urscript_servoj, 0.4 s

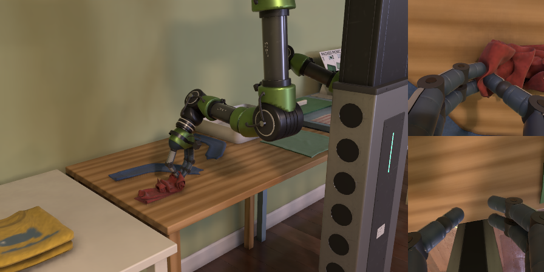R joints -14 -22 133 37 -93 119, 309 -96 161, 0 0 -100, -13 -99 0, 27, tips 0 -23 145, 12 22 146, -12 21 146. L joints -6 -14 107 -43 -94 -90, 375 270 47, 0 5 -100, 7 100 5, 0, tips 0 16 143, 12 2 144, -12 0 145. Torso joints 699. Base. Camera -611 1091 589, 69 -65 -31, -69 -73 -1
servoj([-0.2388, -0.3893, 2.3196, 0.6478, -1.6258, 2.0766]) # right
rq_move(200) # right
set_thumb([0.000, -0.023, 0.145]) # right
set_index([0.012, 0.022, 0.146]) # right
set_middle([-0.012, 0.021, 0.146]) # right
servoj([-0.1111, -0.2421, 1.8637, -0.7480, -1.6360, -1.5719]) # left
rq_move(255) # left
set_thumb([0.000, 0.016, 0.143]) # left
set_index([0.012, 0.002, 0.144]) # left
set_middle([-0.012, 0.000, 0.145]) # left
set_torso([0.699])
set_base([0.000, 0.000, 0.0000])

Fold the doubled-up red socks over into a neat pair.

rq_move(201) # right
set_thumb([0.000, -0.023, 0.146]) # right
set_index([0.012, 0.022, 0.147]) # right
servoj([0.0820, -0.2304, 1.9756, -0.7218, -1.6043, -1.8007]) # left
set_thumb([0.000, -0.002, 0.134]) # left
set_index([0.012, 0.016, 0.136]) # left
set_middle([-0.012, 0.018, 0.135]) # left
set_base([0.000, 0.000, -0.0001])
